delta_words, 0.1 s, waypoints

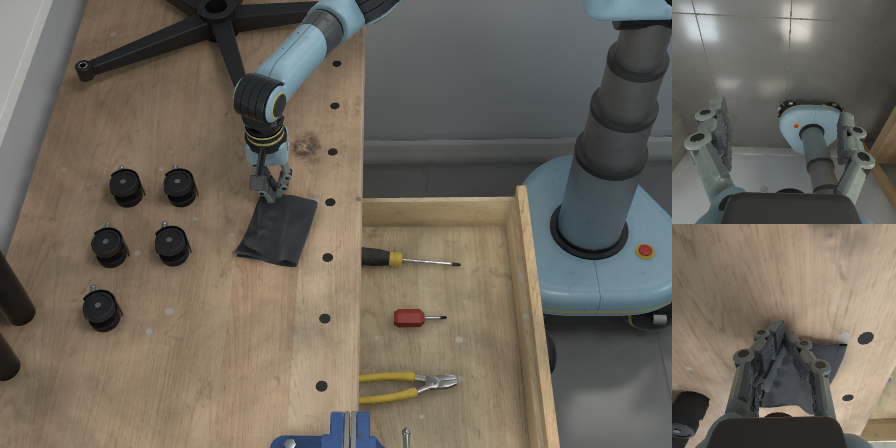R -177 1188 982, -1 100 0, 100 1 -7, 0. L 769 1159 721, 0 100 1, -100 0 3, 104. Camera 1362, -5 80 60, 100 6 0

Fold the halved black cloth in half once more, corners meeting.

R up 30 near 20 tipnear 1 ccw 1 open 11 L up 1 tipnear 1
